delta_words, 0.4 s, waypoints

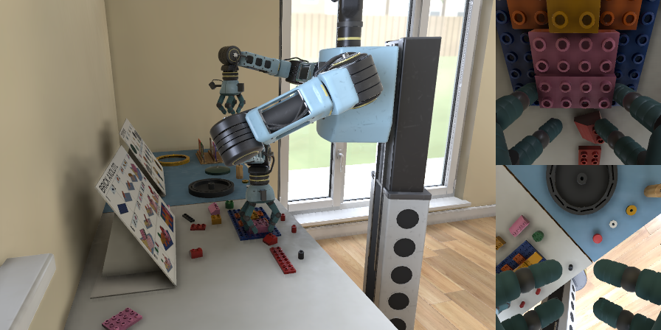R -65 194 1395, 0 100 0, 44 0 90, 22, tips 19 -19 109, 19 19 109, -19 20 109, -19 -20 109. L 34 479 1022, 3 99 -12, 97 0 22, 59, tips 18 35 131, 19 -40 131, -19 -23 130, -19 24 130. Base. Camera 511, 0 27 96, 100 1 0

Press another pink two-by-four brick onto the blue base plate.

R right 0 open 1t500500500m500500500r500500500 L left 2 down 4 near 1 tipaway 0 close 16t500487498i500521498m500507498r500493498 B500500500
